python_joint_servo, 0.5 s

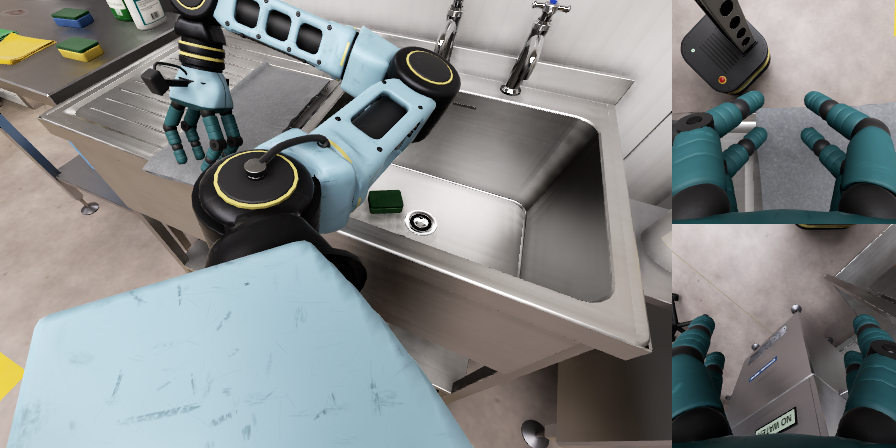R joints 145 54 -126 110 -59 91 136, 418 -242 1033, 0 0 -100, 0 100 0, 112, tips 19 -66 131, 19 66 131, -19 66 131, -19 -66 131. L joints 84 27 77 119 59 99 -18, 2 500 972, -33 -33 -88, -70 71 0, 33, tips 19 24 131, 19 -24 131, -19 -24 131, -19 24 131. Torso joints 610. Camera 77 70 1301, 20 56 -80, 94 -34 0
right.servo_j([2.523, 0.942, -2.204, 1.915, -1.030, 1.587, 2.373])
right.gripper.move(0.112)
right.move_thumb(0.019, -0.066, 0.131)
right.move_index(0.019, 0.066, 0.131)
right.move_middle(-0.019, 0.066, 0.131)
right.move_ring(-0.019, -0.066, 0.131)
left.servo_j([1.470, 0.475, 1.343, 2.081, 1.034, 1.726, -0.310])
left.gripper.move(0.033)
left.move_thumb(0.019, 0.024, 0.131)
left.move_index(0.019, -0.024, 0.131)
left.move_middle(-0.019, -0.024, 0.131)
left.move_ring(-0.019, 0.024, 0.131)
torso.move(0.610)

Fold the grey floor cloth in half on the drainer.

left.servo_j([1.466, 0.473, 1.367, 2.084, 1.048, 1.716, -0.297])
left.move_thumb(0.019, 0.025, 0.131)
left.move_index(0.019, -0.025, 0.131)
left.move_ring(-0.019, 0.023, 0.131)
